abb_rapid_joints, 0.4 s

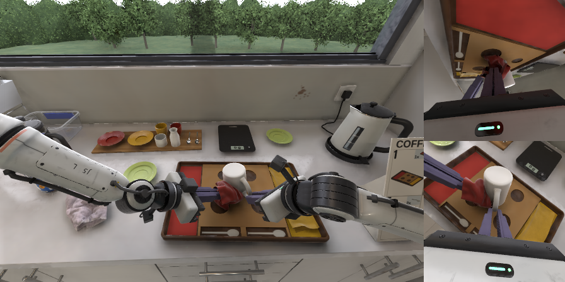R joints 43 56 -60 135 40 -72 42, 436 -147 71, 52 27 -81, 49 -87 2, 14. L joints 108 22 -142 117 -22 -23 -54, 453 -42 74, 38 -71 -60, 88 47 -1, 2. Torso joints 400. Base. Head -3 39. Camera 155 -5 530, 78 -4 -63, -5 -100 0
T_ROB_R: MoveAbsJ [42.6,56.4,-60.1,135.1,40.2,-72.3,42.2], vmax, fine, tool0;
T_ROB_R: g_MoveTo 13.8;
T_ROB_L: MoveAbsJ [107.9,21.6,-141.6,116.9,-21.8,-22.6,-53.6], vmax, fine, tool0;
T_ROB_L: g_MoveTo 2.1;
Set_torso [399.9];
Set_base [0.0,0.0,0.0];
Set_head [-3.0,39.0];

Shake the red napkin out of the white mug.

T_ROB_R: MoveAbsJ [43.1,55.6,-61.2,135.4,38.2,-74.6,41.7], vmax, fine, tool0;
T_ROB_R: g_MoveTo 0.2;
T_ROB_L: MoveAbsJ [108.4,20.0,-142.3,116.8,-21.3,-22.9,-52.6], vmax, fine, tool0;
T_ROB_L: g_MoveTo 0.0;
Set_base [0.1,-0.1,0.0];
